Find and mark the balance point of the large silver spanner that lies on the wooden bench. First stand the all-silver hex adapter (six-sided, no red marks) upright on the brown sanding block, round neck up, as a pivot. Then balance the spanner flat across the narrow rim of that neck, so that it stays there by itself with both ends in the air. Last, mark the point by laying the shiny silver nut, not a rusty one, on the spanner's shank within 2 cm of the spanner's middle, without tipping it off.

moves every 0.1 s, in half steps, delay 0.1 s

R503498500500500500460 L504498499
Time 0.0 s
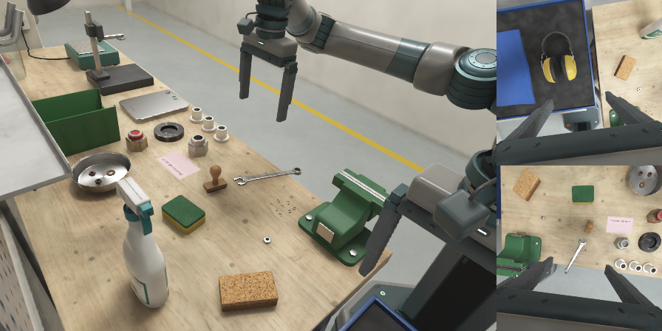C537 R516595430500600500436500577128e557563495 L558591299500600500436500577128e632547264

R498502504500502500460
R489508509500504500464
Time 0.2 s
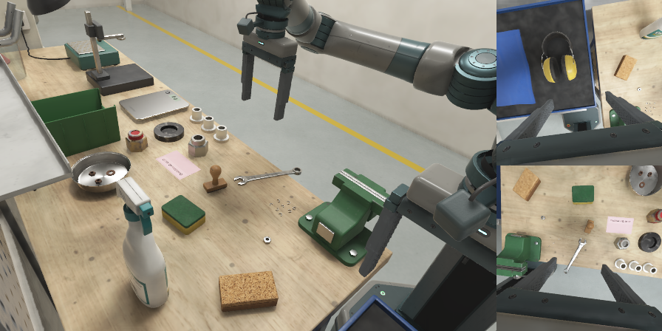C537 R516595430500600500436500577088e557563495 L558591299500600500436500577128e632547264

R473520521500506500500 L503498500
R455534533500510500500
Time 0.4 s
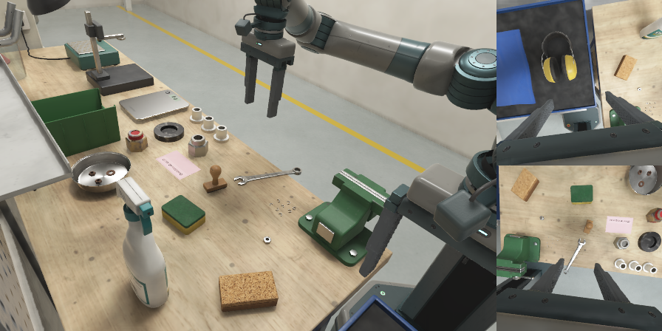C537 R514596431501600500437500578074e558563495 L558591299500600500436500577128e632547264

R436548545501514502500
R421560554500518503500
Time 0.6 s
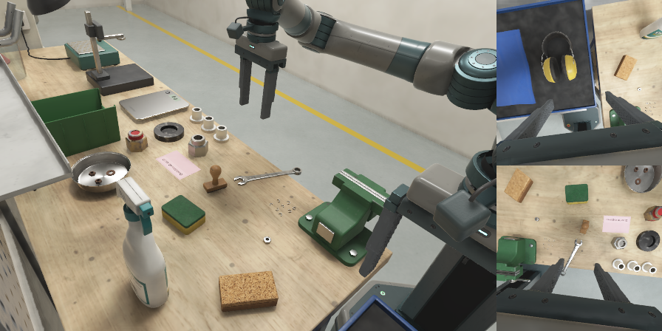C537 R509600434501600500440501580074e559563496 L558591299500600500436500577128e632547264

R411568562500520503500
R406572565500522503500
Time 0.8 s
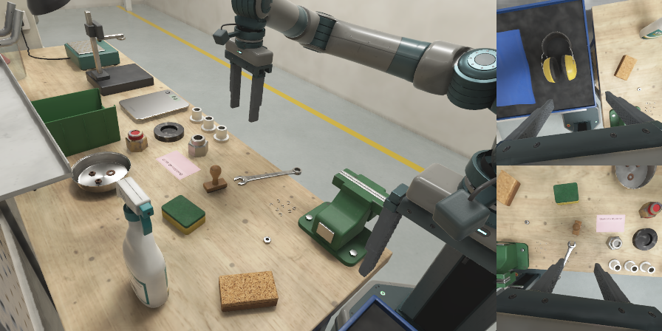C537 R502606439501600500445501583074e559563497 L558591299500600500436500577128e632547264

R405572566501522502500
R403572565501522502500
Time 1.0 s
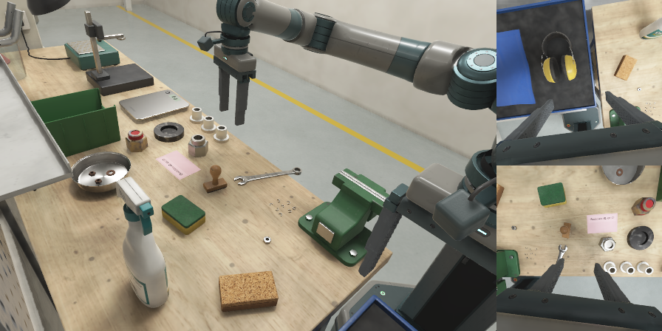C537 R494612445501600500450501587074e559564496 L558591299500600500436500577128e632547264

R407574562501520502500
R413574560501520504500
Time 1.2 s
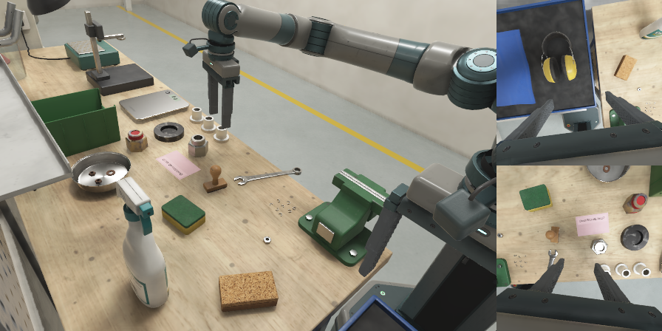C537 R486618450502600499456501590074e556567493 L558591299500600500436500577128e632547264

R427574549501518504500
R445568540501516504500
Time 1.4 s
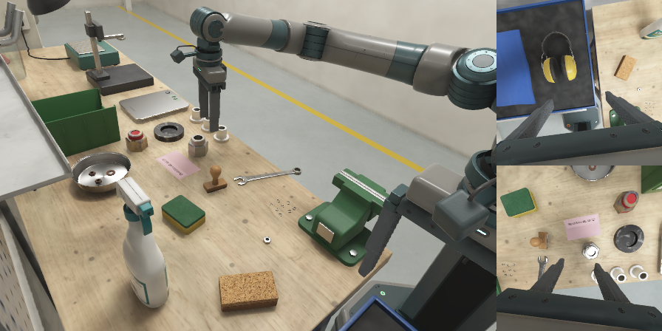C537 R479624454501600499460501592074e555569491 L558591299500600500436500577128e632547264

R466558524502512503500
R483544513502508503500
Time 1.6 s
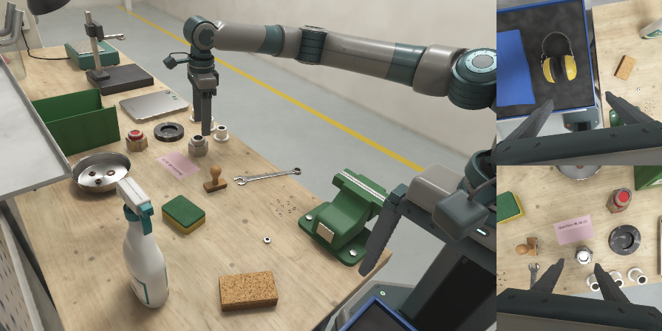C537 R475630457501600499464501593074e554571490 L558591299500600500436500577128e632547264

R494528505
hold
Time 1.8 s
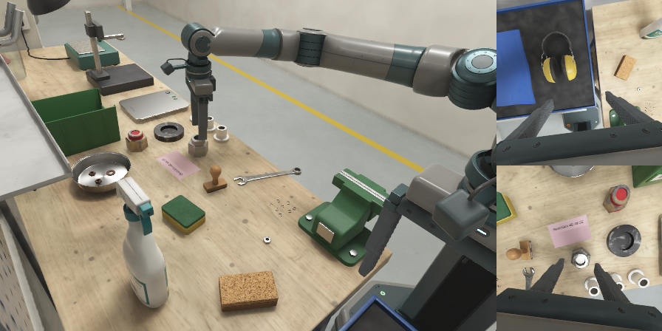C537 R474633458500600500466500594074e553572489 L558591299500600500436500577128e632547264

R500504500
hold
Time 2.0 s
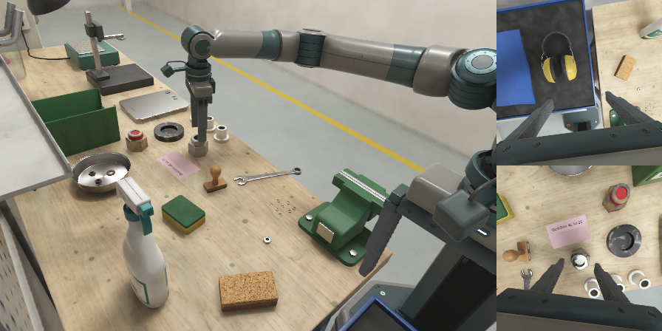C537 R474634458500600500466500594074e553572489 L558591299500600500436500577128e632547264

hold
hold
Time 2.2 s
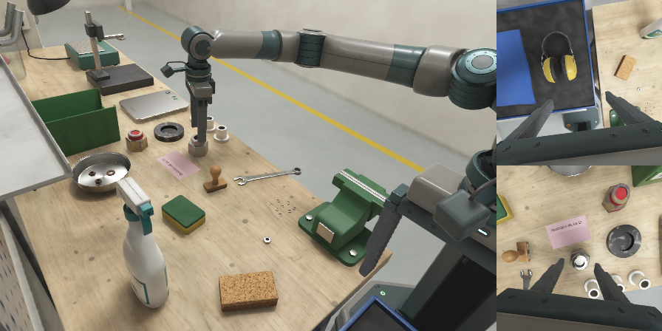C537 R473634458500600500466500594074e553572489 L558591299500600500436500577128e632547264

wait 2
R506494501
R507492499
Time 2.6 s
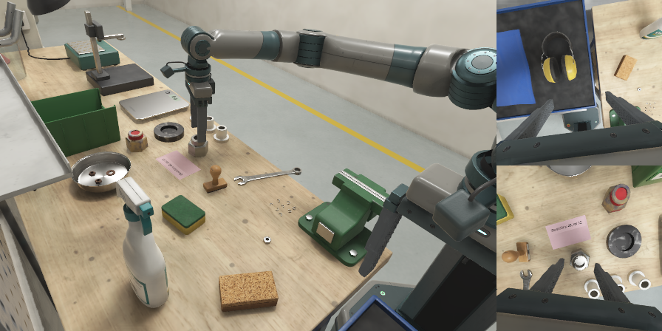C537 R473634458500600500466500594074e553572489 L558591299500600500436500577128e632547264

hold
hold
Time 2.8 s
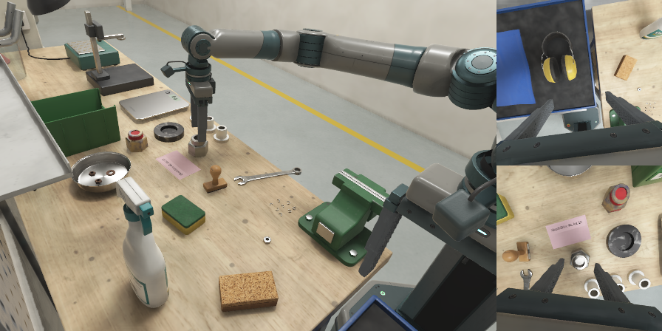C537 R474634458500600500466500594074e553572489 L558591299500600500436500577128e632547264

hold
R503510500
R503524500500502500500
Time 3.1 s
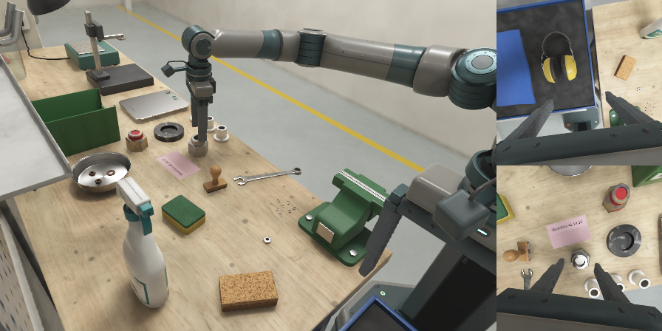C537 R474634458500600500466500594074e554572489 L558591299500600500436500577128e632547264

R503544500
R503556500
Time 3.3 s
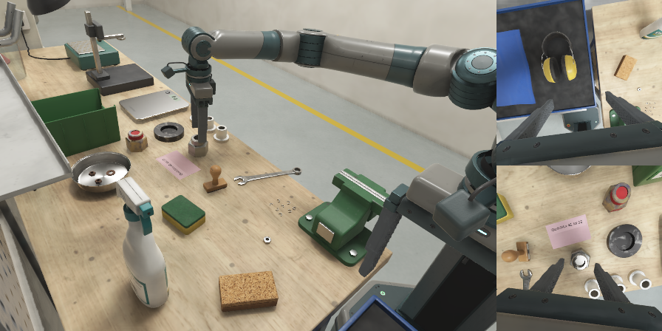C537 R474636458500600500466500594074e554573489 L558591299500600500436500577128e632547264

R503558500
R503552500
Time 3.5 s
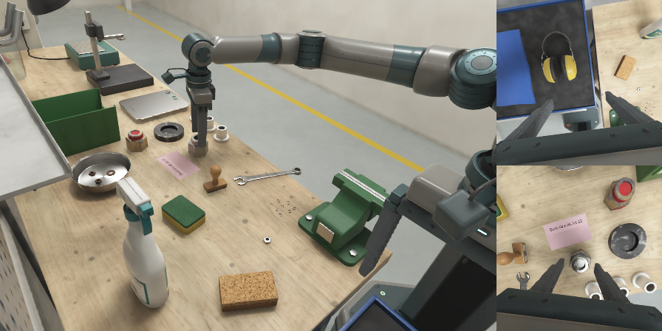C537 R474641458500600500467500594074e554574489 L558591299500600500436500577128e632547264

R503538500
R503526500
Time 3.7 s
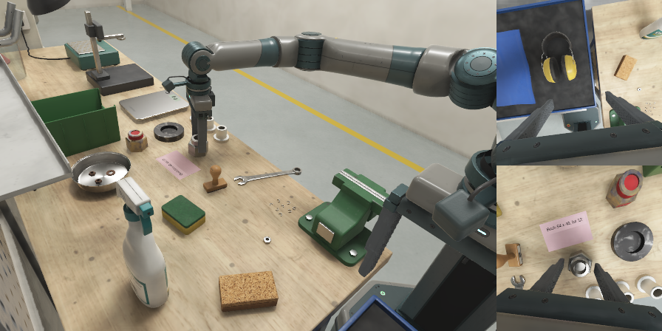C537 R474646458500600500467500594074e554575489 L558591299500600500436500577128e632547264

hold
hold
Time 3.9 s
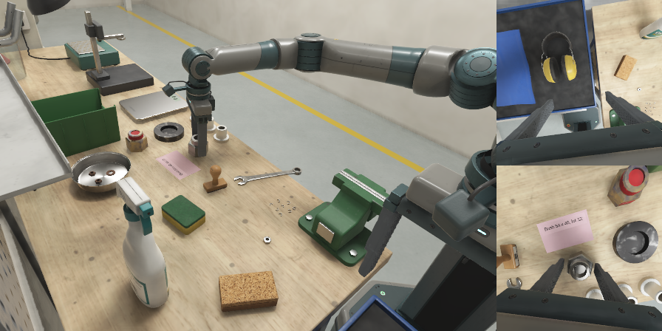C537 R474648458500600500467500594074e554576489 L558591299500600500436500577128e632547264

hold
R504498499500500500460
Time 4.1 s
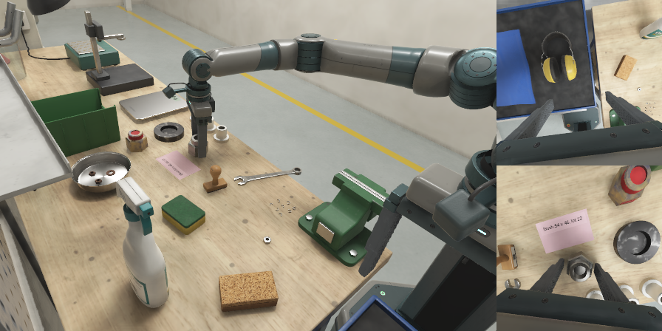C537 R474648458500600500467500594074e554576489 L558591299500600500436500577128e632547264

R504498499500500500460
R503496500500500500460
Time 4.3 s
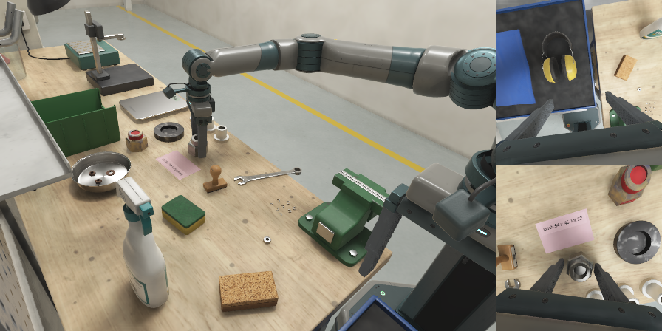C537 R474649458500600500467500594057e554576489 L558591299500600500436500577128e632547264

R504496499500500500490
R504496499500500500490
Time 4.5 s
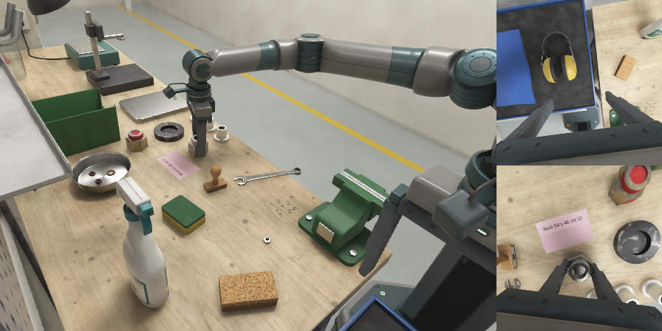C537 R474649458500600500467500594055e554576489 L558591299500600500436500577128e632547264

R503496500500500500490
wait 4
R504486499
R502474496
R499456483
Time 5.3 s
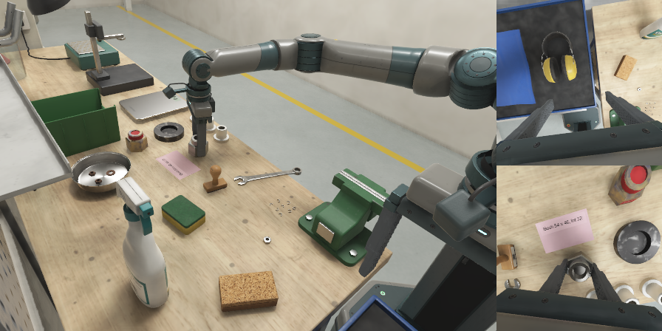C537 R474648458500600500467500594055e554576489 L558591299500600500436500577128e632547264

R495442461498500501500
R492438428e467508455
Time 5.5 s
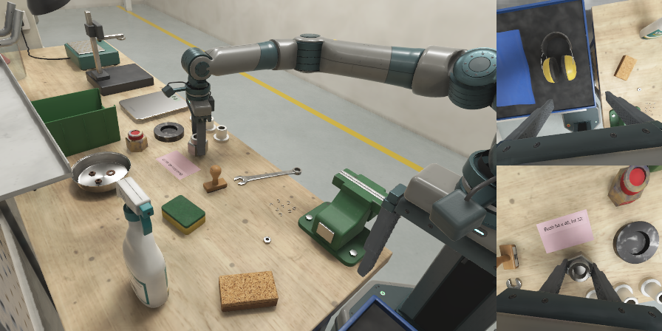C537 R473645457500600500467500594055e553576488 L558591300501600500436500577128e632547263

R486448397e454518432
R481462375e449524415
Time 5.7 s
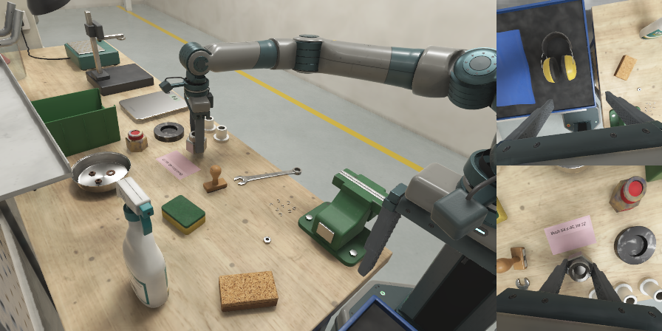C537 R472641451500600500467500594055e550576484 L558591300500600500436500577128e632547263

R480474364e448528404
R485480360e450526400
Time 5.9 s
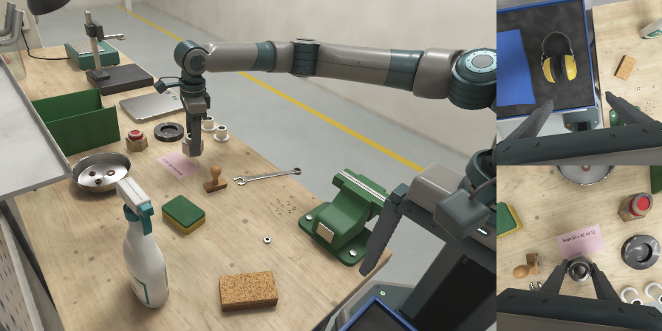C537 R470639440500600500467500594055e546579476 L558591299500600500436500577128e632547263

R491480358e453522397
R498480357e457520396
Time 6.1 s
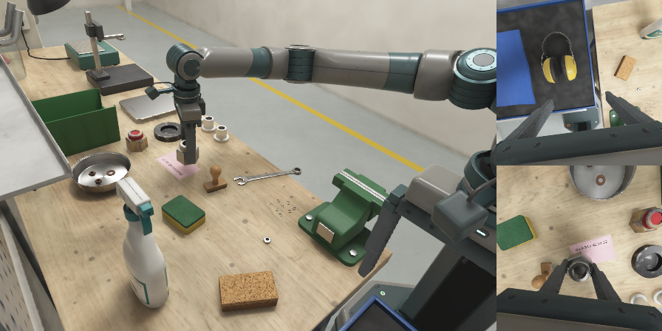C537 R469638428500600500467500594055e542581469 L558591299501600500436500577128e632547263

R504480355e461518394
R512480356e467512399
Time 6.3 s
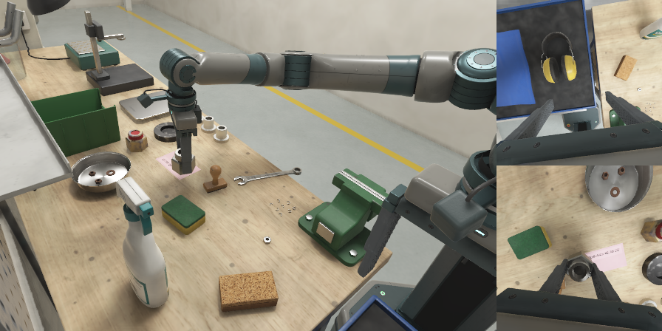C537 R468637417500600500467500594055e539582461 L558591299500600500436500577128e632547263

R522480356e472512402
R533480360e476510407
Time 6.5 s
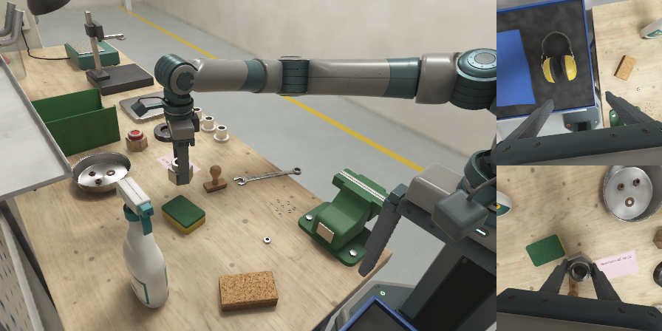C537 R469636405500600500467500594055e536583453 L558591299500600500436500577128e632547263

R544480362e481510414
R554480367498498501500e485512418
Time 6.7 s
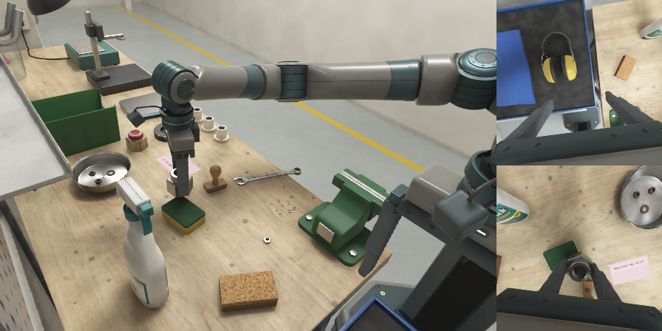C537 R471635393500600500467500594055e535584446 L558591299500600500436500577128e632547263

R565480371e487512421
R573480375e490502432
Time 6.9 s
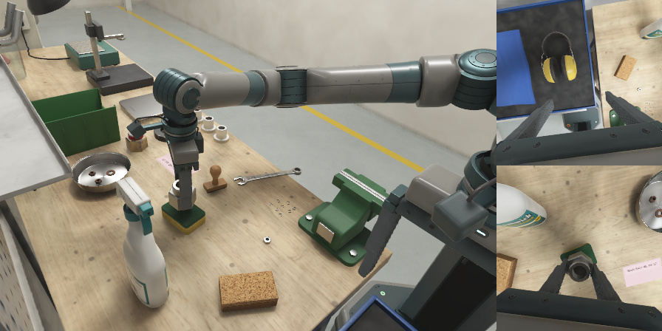C537 R476634382500600500466500594055e534585440 L558591299500600500436500577128e632547264

R582480381e489492437
R590480384e490484442
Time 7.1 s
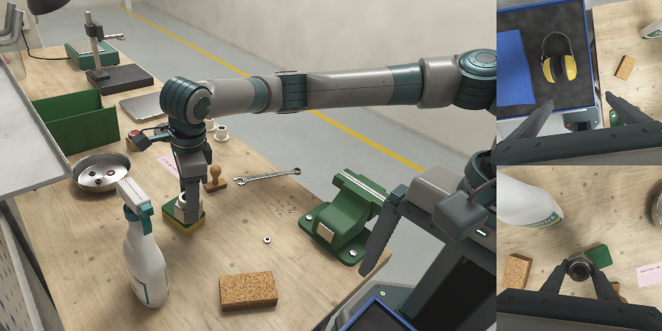C537 R481633371500600500466500594055e533585436 L558591299500600500436500577128e632547264

R597480390e491484443
R599482393e491478443
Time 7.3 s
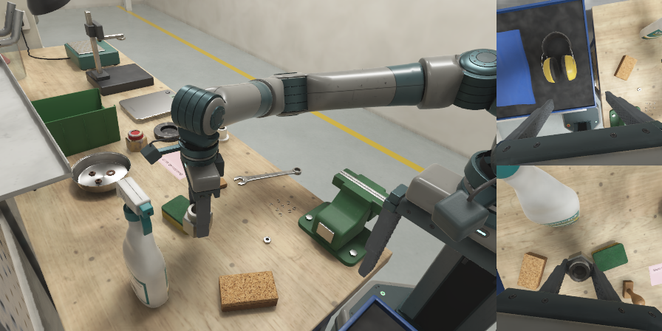C537 R488633362499600500466500594055e533584432 L558591299501600500436500577128e632547264

R600484400e493480442
R596488408e496488442
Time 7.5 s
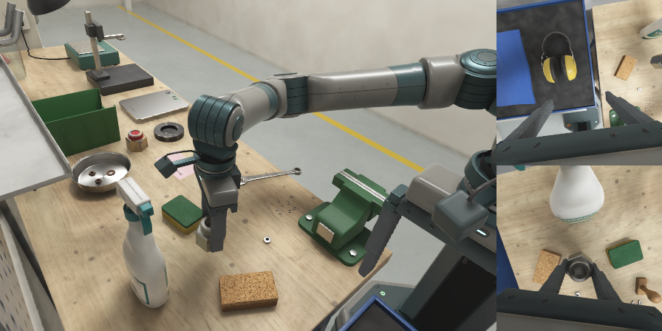C537 R496632353499600500466500594055e532582427 L558591299500600500436500577128e632547264

R587496420e499500440
R571510438e502512450
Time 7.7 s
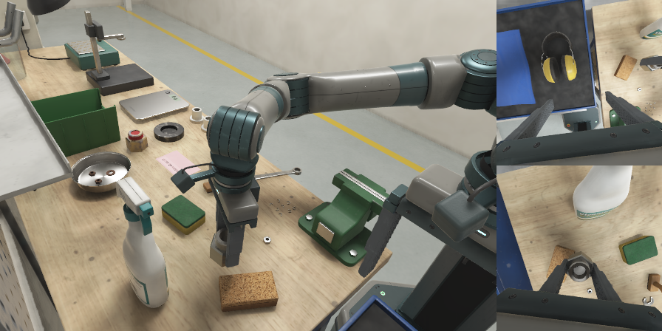C537 R504631345499600500466500594055e532582423 L558591299500600500436500577128e632547264

R554522455e503516462
R533526474
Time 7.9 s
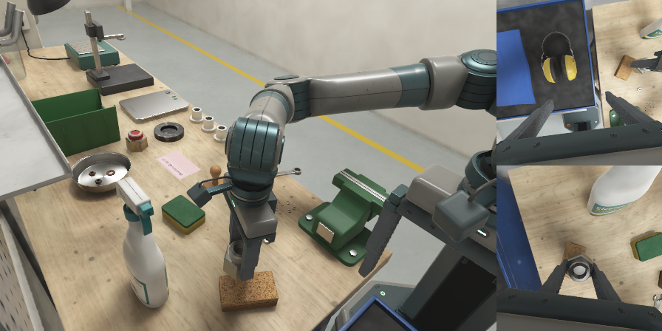C537 R510633340499600500466500594055e532583420 L558591299500600500436500577128e632547264

R519522488
R509510495
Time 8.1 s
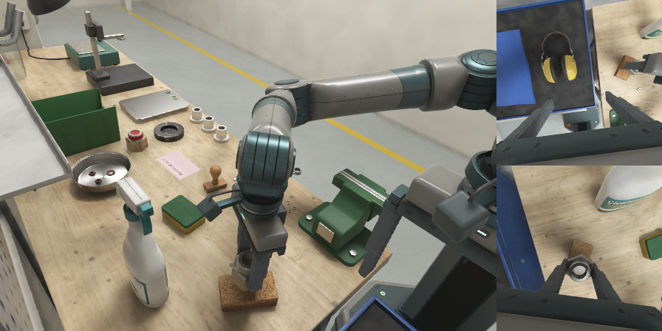C537 R512636338500600500466500594055e532585419 L558591299500600500436500577128e632547264

hold
hold
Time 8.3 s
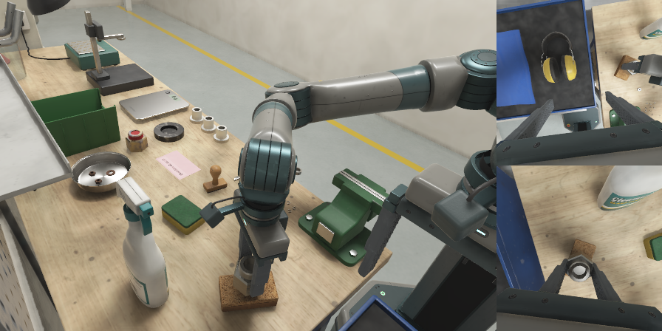C537 R512637338500600500466500594055e532585420 L558591300500600500436500577128e632547264

hold
R506496501
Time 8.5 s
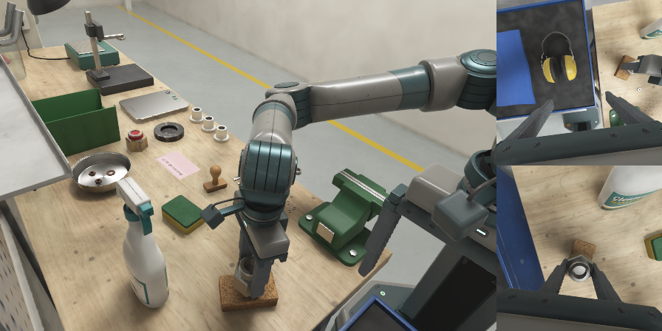C537 R512638338500600500466500594055e532585419 L558591299500600500436500577128e632547264

R505502504
R506506505
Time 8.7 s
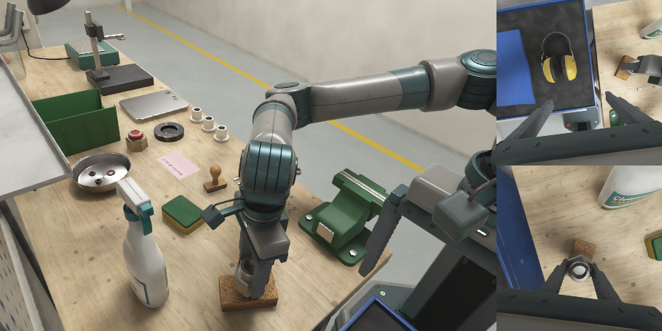C537 R513638338500600500466500594055e533586420 L558591299500600500436500577128e632547264

R505506504
R504504502
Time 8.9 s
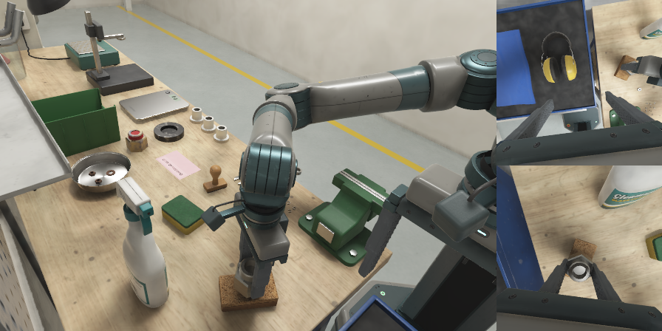C537 R513640338500600500466500594055e533586420 L558591299500600500436500577128e632547264

R503502500
R503500500
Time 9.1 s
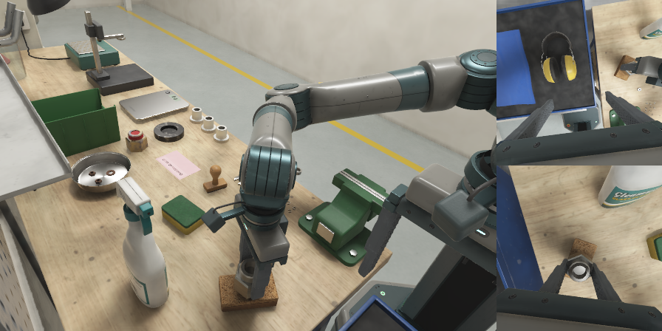C537 R513640338500600500466500594055e533587420 L558591299500600500436500577128e632547264

R504502499500500500519
hold
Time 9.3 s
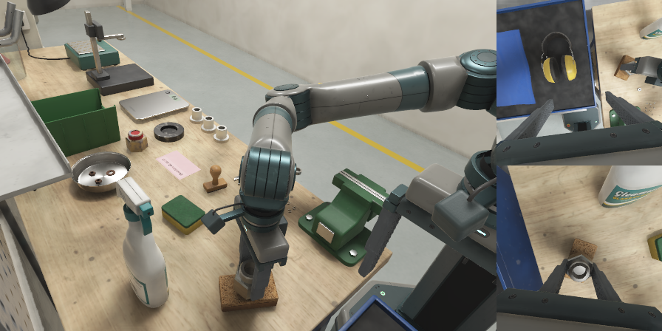C537 R513641338500600500466500594067e533587420 L558591299500600500436500577128e632547264

hold
hold
